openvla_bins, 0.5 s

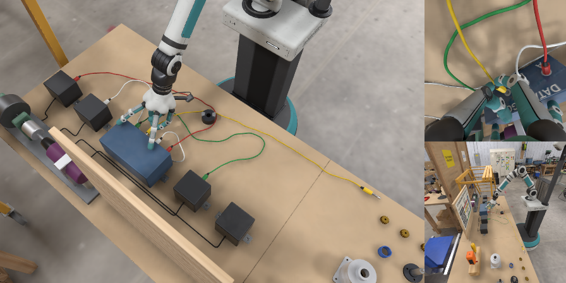R -193 -55 1122, -25 70 67, -58 45 -68, 158, tips 0 28 99, 9 -2 145, 69 95 129, -69 96 129, -9 -2 145. Base. Camera 1008, 1 -48 -88

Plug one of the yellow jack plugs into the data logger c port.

122 133 122 128 128 128 255 128 128 128 128 128 128 127 129 128 128 128 127 128 128 128 128 128 128
